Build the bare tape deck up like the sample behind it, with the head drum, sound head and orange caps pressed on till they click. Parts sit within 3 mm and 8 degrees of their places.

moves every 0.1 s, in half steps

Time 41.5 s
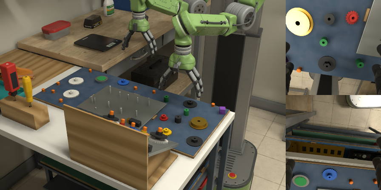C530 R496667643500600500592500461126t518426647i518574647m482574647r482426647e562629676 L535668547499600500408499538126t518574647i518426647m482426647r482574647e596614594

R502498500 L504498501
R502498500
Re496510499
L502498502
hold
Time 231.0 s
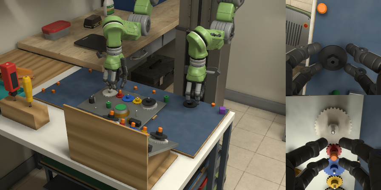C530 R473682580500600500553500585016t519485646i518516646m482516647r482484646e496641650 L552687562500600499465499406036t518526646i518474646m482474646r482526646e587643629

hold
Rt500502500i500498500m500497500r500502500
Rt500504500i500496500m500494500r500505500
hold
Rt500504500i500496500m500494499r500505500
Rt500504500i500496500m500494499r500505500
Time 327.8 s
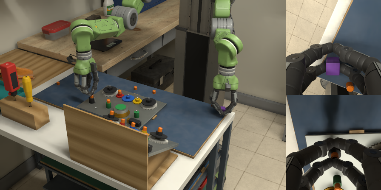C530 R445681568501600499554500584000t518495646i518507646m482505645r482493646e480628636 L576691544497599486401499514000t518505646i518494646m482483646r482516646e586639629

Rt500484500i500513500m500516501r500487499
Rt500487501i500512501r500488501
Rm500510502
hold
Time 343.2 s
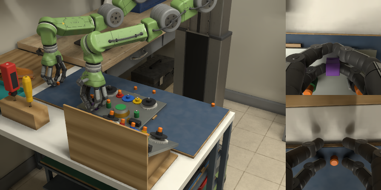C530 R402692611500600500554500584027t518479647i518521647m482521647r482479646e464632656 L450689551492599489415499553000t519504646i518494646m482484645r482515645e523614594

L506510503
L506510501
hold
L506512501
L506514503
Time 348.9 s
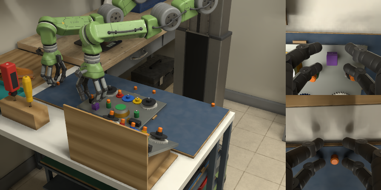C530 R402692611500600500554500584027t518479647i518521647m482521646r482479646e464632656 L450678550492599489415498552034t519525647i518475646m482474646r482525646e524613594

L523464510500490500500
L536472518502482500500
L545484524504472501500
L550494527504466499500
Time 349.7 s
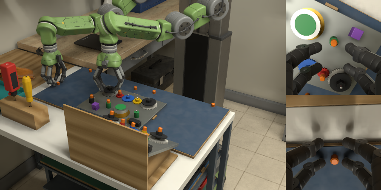C530 R402692611500600500554500584027t518479647i518521647m482521646r482479646e464631656 L466673559494599490401496515034t519525647i518475646m482474646r482525646e538625601

L551502525504464499500
L551502525504464499500
L551504525504466499500
L549504524504466499500
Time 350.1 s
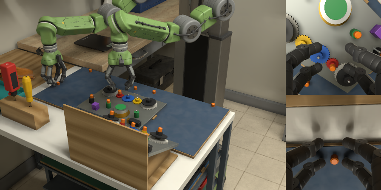C530 R402692611500600500554500584027t518479647i518521647m482521646r482479646e464631656 L478674566497600492401496486034t519525647i518475646m482474646r482525646e546630605

L549504524504464499500
L549504524504464501500
L551504525504464501500
L551504525504464499500
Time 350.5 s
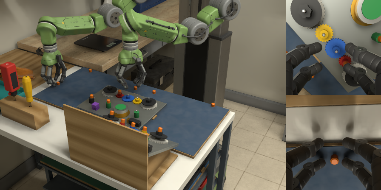C530 R402692611500600500554500584027t518479647i518521647m482521646r482479646e464631656 L489674571498600494409495459034t519525647i518475646m482474646r482525646e554634610

L551502525504466499500
L550500527504466499500
L550500527504464499500
L551502525504464499500
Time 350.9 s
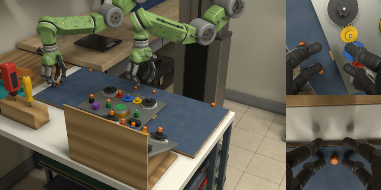C530 R402692611500600500554500584027t518479647i518521647m482521646r482479646e464631656 L499675577499600496423496437034t519525647i518475646m482474646r482525646e563636614

Re498500498 L549508524504464499500e539500519
L547514522504466499500
L541520521504468499500e536506518
L535526520504472501500
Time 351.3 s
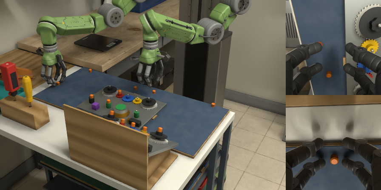C530 R402691611500600500554500584027t518479647i518521647m482521646r482479646e464631656 L509678582499600498441498419034t519525647i518475646m482474646r482525646e572638619

L530530517502480500500
L524530512502488498500
L522528512
L521524510500498500500
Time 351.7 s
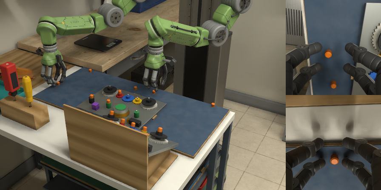C530 R402692611500600500554500584027t518479647i518521647m482521646r482479646e464631656 L514685584500600500448500415034t519525647i518475646m482474646r482525646e578641622

L517516509
L515512509
L511508508
L505504505
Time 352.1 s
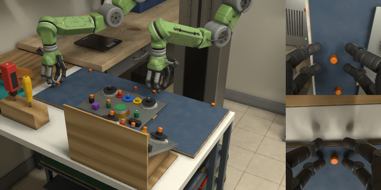C530 R402691611500600500554500584027t518479647i518521647m482521646r482479646e464631656 L516687586499600499448499415034t519525647i518475646m482474646r482525646e581643624

hold
L502500500
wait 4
L500500500
hold
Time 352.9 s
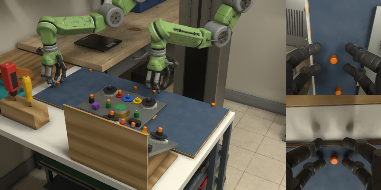C530 R402692611500600500554500584027t518479647i518521647m482521646r482479646e464631656 L516687586500600500448499415034t519525647i518475646m482474646r482525646e581643624

hold
hold
L504500503t500496499i500504500m500505500r500496500
L504502503t500494498i500506498m500506498r500494498
L502506500t500498500i500501500m500501500r500499500
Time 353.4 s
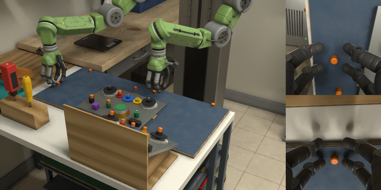C530 R402692611500600500554500584027t518479647i518521647m482521646r482479646e464631656 L516688586500600500448499415028t519521646i518478646m482478646r482522646e581643624

L502508498t500498499i500503499m500503499r500497499
L502510498500502500500t500501501i500498501m500499501r500502501
R502500502 L502510500t500497499i500504499m500504499r500496499
L502510500t500490497i500514496m500513496r500486496
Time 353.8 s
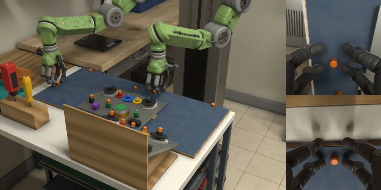C530 R402692611500600500554500584027t518479647i518521647m482521646r482479646e464631656 L516690586500600500447500415026t519520646i518479646m482479646r482521646e581644624

R502500502500498500500 L502510500t500501501i500499501m500499501r500501501
R502500502 L502510500i500496502m500496502r500504502
R502500502 L502508500t500506502
R502500502 L502504500i500497501
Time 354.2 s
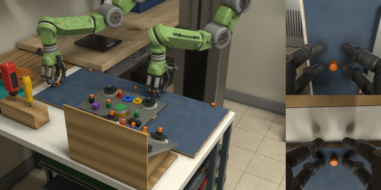C530 R401692612500600500553500585027t518479647i518521647m482521646r482479646e464631656 L516692586500600500447500415025t519521647i518479647m482479647r482520647e581645624

L502502500
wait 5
L502500502
hold
hold
L502502500
hold
L502498500
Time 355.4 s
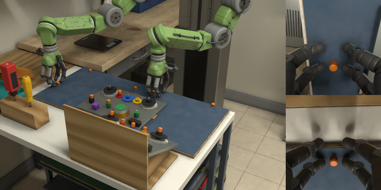C530 R401692612500600500553500585027t518479647i518521647m482521646r482479646e464631656 L516693586500600500447499415026t519521647i518479647m482479647r482521647e581645624

hold
L502500500
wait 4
L502498500
hold
hold
Rt500503500i500497500m500498500r500502500 Lt500497500i500503500m500503500r500497500
Rt500505500i500495500m500495500r500505500 Lt500495500i500505500m500505500r500495500
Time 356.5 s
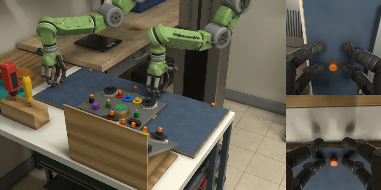C530 R401692612500600500553500585024t518480647i518520647m482520646r482480646e464631656 L516693586500600500447499415023t519519647i518480647m482480647r482520647e581645624

Rt500505500i500495500 Lt500495500i500505500m500505500r500495500
Rt500505500i500495500m500495500r500505500 Lt500495500i500505500m500505500r500495500
Rt500505500i500495500m500495500r500505500 Lt500495500i500505500m500505500r500495500
Rt500505500i500495500m500495500r500505500 Lt500495500i500505500m500505500r500495500
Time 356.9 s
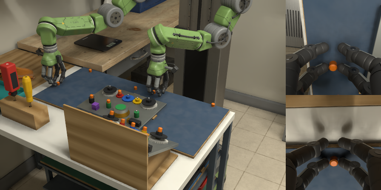C530 R401692612500600500553500585011t518487647i518514647m482515647r482486647e464631656 L516693586500600500447499415011t519513647i518486647m482486647r482514647e581645624

Rt500505500i500495500m500495500r500505500 Lt500495500i500506500m500505500r500495500
Rt500505500i500495500m500499500r500501500 Lt500495500i500506500m500501500r500499500
Rt500505500i500495500m500500499r500500499 Lt500495500i500506500
Rt500505500i500495500 Lt500495500i500506500
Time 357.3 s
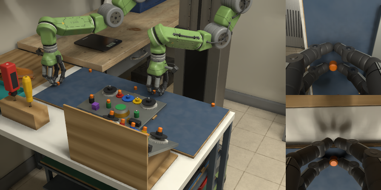C530 R401692612500600500553500585000t518493647i518508647m482514647r482486647e464631656 L516693586500600500447499415000t519507647i518492647m482486647r482514647e581645624

Rt500502500i500497500m500498500r500502500 Lt500498499i500504498m500507498r500493498
Rt500503498i500495497m500493498r500507498 Lt500496497i500509495m500513495r500487495
Rt500506496i500490495m500488496r500512496 Lt500492495i500514492m500518493r500482493
Rt500509495i500486493m500484493r500516493 Lm500517492r500483492
hold
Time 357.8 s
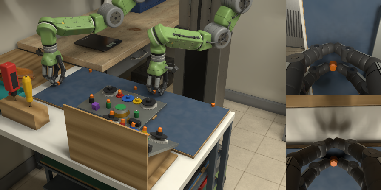C530 R401692612500600500553500585000t518495646i518506646m482513646r482488646e464631656 L516693586500600500447499415000t519506646i518495646m482488647r482512647e581645624

L502498502
R502490500 L502490502
R504480503 L504480503
R504464503 L502462500
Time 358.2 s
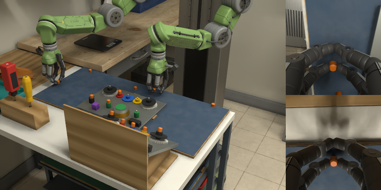C530 R402690612500600500553500585000t518495646i518506646m482513646r482488646e464631657 L516690586500600500447499415000t519506646i518495646m482488647r482512647e581644624

R504448501 L500446498
R513438496 L498442488
R528440490 L492446472
R550460482e505496495 L485464453500500500500e466468474
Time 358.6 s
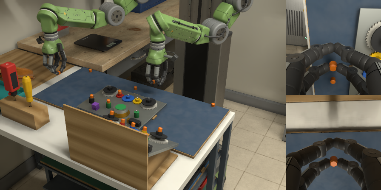C530 R405677610499600499553501585000t518495646i518506646m482512646r482488646e465630656 L514678581499600499447499415000t519506646i518495646m482488647r482512647e578639622

R571484473 L478486436
R580498469 L474496425
R581502467 L476500423498500502500
R581500465 L476498425
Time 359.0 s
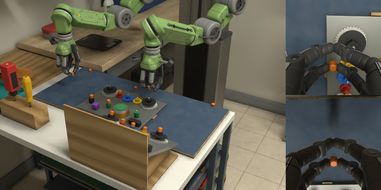C530 R422677603499600500553501585000t518495646i518506646m482512646r482488646e474633656 L508677565499600500447499415000t519506646i518495646m482488647r482512647e568635613

R582498467 L474496427
R582496469 L473496429
R580496471 L475498429
R578498470 L475498429
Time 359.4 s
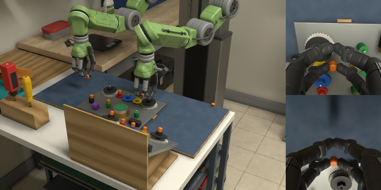C530 R440676596499600500553500585000t518495646i518506646m482512646r482488646e483636656 L502677549500600500447500415000t519506646i518495646m482488647r482512647e559632602

R578500468 L475500429
R578502468 L480508438
R574502470 L483516453
R567504475 L490518472
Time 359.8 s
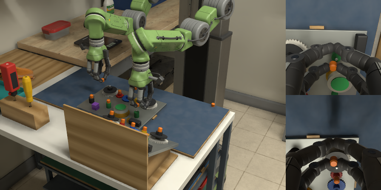C530 R456677589499600500553500585000t518495646i518506646m482512646r482488646e490637654 L498679536500600500447500415000t519506646i518495646m482488647r482512647e552628592

R554504481 L498516489
R534508489 L500510500
R519510497
R508508499
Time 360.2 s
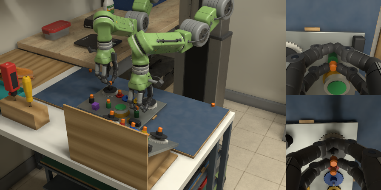C530 R463679587500600500553500585000t518495646i518506646m482512646r482488646e493639654 L498681535499600499447499415000t519506646i518495646m482488647r482512647e551629591

hold
hold
hold
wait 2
R499498504
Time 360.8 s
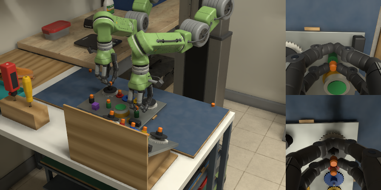C530 R463679586500600500553500585000t518495646i518506646m482512646r482488646e493639654 L498681536499600499447498415000t519506646i518495646m482488647r482512647e552629591

hold
R499500504
hold
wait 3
R500498502 L499500504
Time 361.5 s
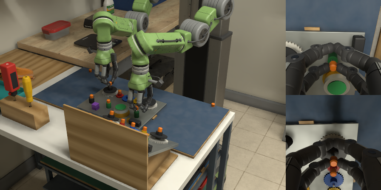C530 R463680587500600500553500585000t518495646i518506646m482512646r482488646e493639654 L498681535499600499447498415000t519506646i518495646m482488647r482512647e552629591

R498500502
R498500502 L502502502
R498500502 L502502502
hold
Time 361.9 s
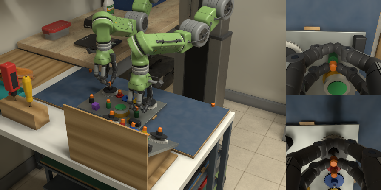C530 R462680587500600500553500585000t518495646i518506646m482512646r482488646e493639654 L497682536499600499447498415000t519506646i518495646m482488647r482512647e552629592

hold
hold
L502500502
L499500504
R502500500 L499500504
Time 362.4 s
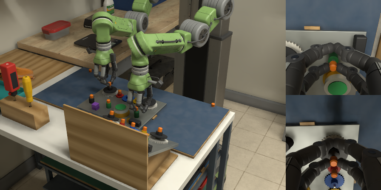C530 R462680587500600500553500585000t518495646i518506646m482512646r482488646e493639654 L497682536499600499447498415000t519506646i518495646m482488647r482512647e552629592

R502502500 L502502502
R502502502
L502502500
R502502502
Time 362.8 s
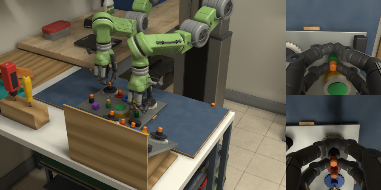C530 R462680587500600500553500585000t518495646i518506646m482512646r482488646e493639654 L497683536499600499447498415000t519506646i518495646m482488647r482512647e552630592

R500504502 L502500502
L502502502
R502502502 L502502502
R502502502 L502502502
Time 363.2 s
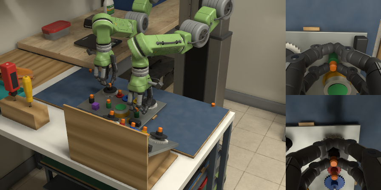C530 R462681587500600500553500585000t518495646i518506646m482512646r482488646e493639654 L497684536499600499447498415000t519506646i518495646m482488647r482512647e552630592

hold
R500500502 L500502502
R500502500 Lm500516493r500483493
R500502500 L502500502
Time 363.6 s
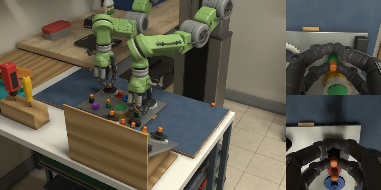C530 R462682587500600500553500585000t518495646i518506646m482513646r482488646e493640654 L497684536499600499447498415000t519506646i518495646m482488647r482512647e552630592

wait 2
Ri500488494r500514494 Li500511494
Rt500502498i500494496m500490496r500509496 Lt500498498i500505496m500510495r500489495
Rt500492500i500506499m500500499r500499499 Lt500508500i500493500m500500499r500500498
Rt500486501i500514501m500507500r500492500 Lt500514501i500486501m500492500r500508500
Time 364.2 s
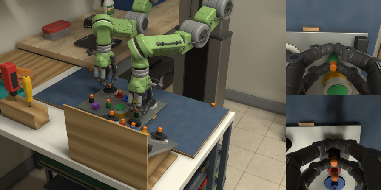C530 R462682587500600500553500585000t518494646i518506645m482513646r482488646e493640654 L497684536499600499447498415000t519507645i518494645m482488646r482513647e552630592

Rt500486501i500515502m500508500r500490501 Lt500513501i500485502m500491500r500509500
Rm500508501 Lt500508501m500491500r500508500
Rt500497500m500504500r500496500 Lm500496500r500504500
Rm500501500r500499500 Lm500499500r500501500
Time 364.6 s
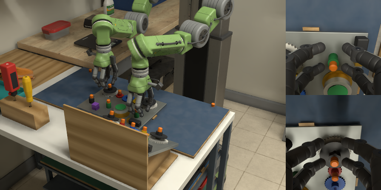C530 R462682586500600500553500585026t518479646i518521647m482522647r482479646e493640654 L497684536499600499447498415025t519520647i518479647m482478646r482522646e552630592

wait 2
R502498502
R502494502500502500500 L502494502
R502490502 L502490502
R502488502 L502486500
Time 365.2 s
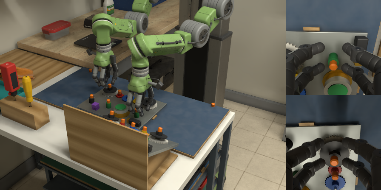C530 R462681586500600500554500584026t518479646i518521647m482521646r482479646e493639654 L497683536499600499447498415026t519521647i518479647m482479646r482522646e552630592

R504486503 L502484500
R504486503 L502486500500500498500
R504488503 L502490502
R501494504 L500492502
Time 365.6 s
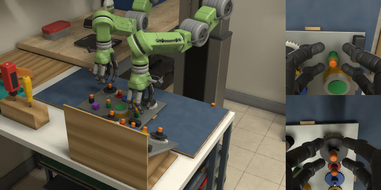C530 R462679587500600500554500584026t518479646i518521647m482521646r482479646e493638654 L498681536500600499447499415026t519521647i518479647m482479646r482522646e551629591

hold
hold
hold
Rt500505500i500495500m500495500r500505500
hold
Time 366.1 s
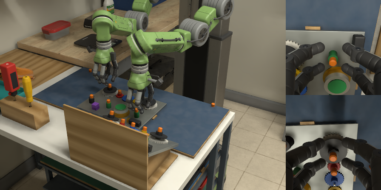C530 R462678587500600500554500584022t518482646i518519647m482519646r482481647e493638654 L497681536500600499447499415026t519521647i518479647m482479646r482522646e551628591

R500498500t500505500i500495500r500505500
Rt500505500i500494500m500495500r500505500
Rt500505500i500495500m500495500r500505500
R502498502t500505500i500494500r500505500
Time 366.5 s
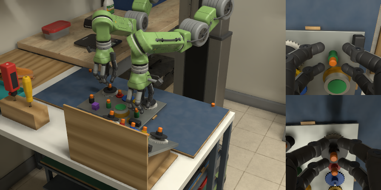C530 R462678587500600500554500584009t518488646i518513647m482514647r482486647e493638654 L497681536500600499447499415026t519521647i518479647m482479646r482522646e551628591

Rt500505500i500494500m500495500r500505500
Rt500505500i500494500m500495500r500505500
Rt500505500i500494500m500495500r500505500
Rt500504500m500495500r500505500
